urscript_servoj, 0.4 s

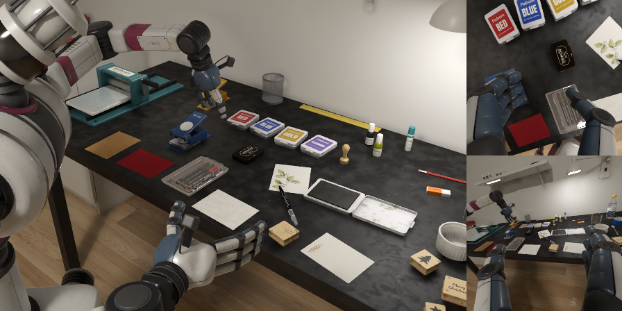R joints 140 94 62 128 -10 -26 12, 561 -231 273, 50 86 -7, 86 -51 -10, 126, tips 0 -75 145, 23 74 147, 0 74 147, -23 74 147. L joints 128 74 88 109 81 92 -36, 607 438 166, 25 16 -96, 34 -94 -7, 74, tips 0 46 145, 23 -45 147, 0 -45 147, -23 -45 147. Torso joints 84. Camera 522 -868 795, 9 85 -52, 99 -10 0
servoj([2.4381, 1.6374, 1.0794, 2.2295, -0.1722, -0.4460, 0.2014]) # right
rq_move(0) # right
set_thumb([0.000, -0.075, 0.145]) # right
set_index([0.023, 0.074, 0.147]) # right
set_middle([0.000, 0.074, 0.147]) # right
set_ring([-0.023, 0.074, 0.147]) # right
servoj([2.2300, 1.2840, 1.5294, 1.9092, 1.4160, 1.6065, -0.6291]) # left
rq_move(106) # left
set_thumb([0.000, 0.046, 0.145]) # left
set_index([0.023, -0.045, 0.147]) # left
set_middle([0.000, -0.045, 0.147]) # left
set_ring([-0.023, -0.045, 0.147]) # left
set_torso([0.084])

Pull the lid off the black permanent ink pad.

servoj([2.4372, 1.6356, 1.0746, 2.2267, -0.1646, -0.4476, 0.1919]) # right
servoj([2.0967, 1.0743, 1.5242, 1.5920, 1.3903, 1.5216, -0.4465]) # left
rq_move(86) # left
set_thumb([0.000, 0.051, 0.145]) # left
set_index([0.023, -0.050, 0.147]) # left
set_middle([0.000, -0.050, 0.147]) # left
set_ring([-0.023, -0.050, 0.147]) # left
